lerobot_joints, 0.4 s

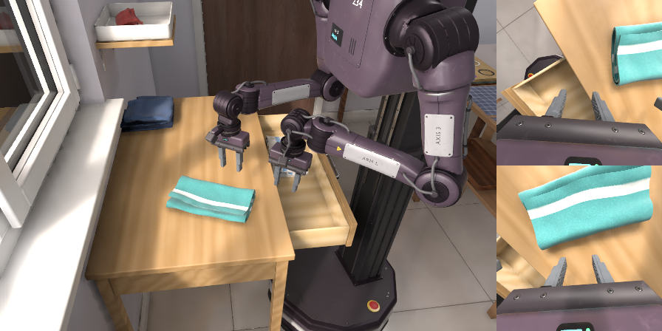R joints -8 -5 -10 104 -21 -97 -17, 397 -101 842, 0 7 -100, 72 -69 -5, 46. L joints -12 20 -49 118 4 -93 94, 265 31 843, 7 0 -100, 72 -69 5, 46. Torso joints 824. Base. Camera 601 774 1577, -22 -74 -64, -96 28 0
{"right_j1.pos": -8.0, "right_j2.pos": -5.0, "right_j3.pos": -9.6, "right_j4.pos": 103.9, "right_j5.pos": -20.9, "right_j6.pos": -96.6, "right_j7.pos": -16.7, "right_grip.pos": 42, "left_j1.pos": -11.8, "left_j2.pos": 19.6, "left_j3.pos": -49.4, "left_j4.pos": 117.5, "left_j5.pos": 3.9, "left_j6.pos": -92.6, "left_j7.pos": 94.3, "left_grip.pos": 42, "t1.pos": 823.5, "forward.pos": 0.0, "left.pos": 0.0, "turn_left.pos": 0.0}

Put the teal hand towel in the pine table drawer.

{"right_j1.pos": -8.2, "right_j2.pos": -5.2, "right_j3.pos": -9.1, "right_j4.pos": 104.1, "right_j5.pos": -21.0, "right_j6.pos": -96.6, "right_j7.pos": -17.1, "right_grip.pos": 42, "left_j1.pos": -11.3, "left_j2.pos": 19.5, "left_j3.pos": -50.0, "left_j4.pos": 117.3, "left_j5.pos": 3.9, "left_j6.pos": -92.8, "left_j7.pos": 94.8, "left_grip.pos": 42, "t1.pos": 823.5, "forward.pos": 3.9, "left.pos": 42.7, "turn_left.pos": -0.7}
